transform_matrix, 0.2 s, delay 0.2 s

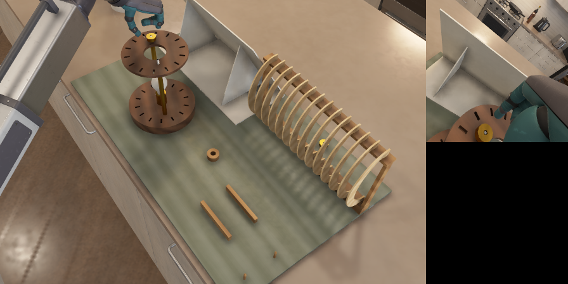R 721 337 1197, 0 0 -100, 100 -8 0, 23, tips 15 19 122, 15 76 123, 6 37 87, -9 31 78, -18 32 70. Base. Camera 335 -505 1918, 35 49 -80, 82 -58 0
matrix: 0.080 0.997 -0.001 0.721 0.997 -0.080 0.004 0.337 0.004 -0.002 -1.000 1.197; gripper: 0.023; thumb: 0.015 0.019 0.122; index: 0.015 0.076 0.123; middle: 0.006 0.037 0.087; ring: -0.009 0.031 0.078; little: -0.018 0.032 0.070
base: 0.000 0.000 0.000

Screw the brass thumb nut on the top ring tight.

matrix: 0.144 0.990 0.005 0.725 0.990 -0.144 -0.001 0.338 0.000 0.005 -1.000 1.196; gripper: 0.022; middle: 0.006 0.036 0.086; little: -0.018 0.032 0.071
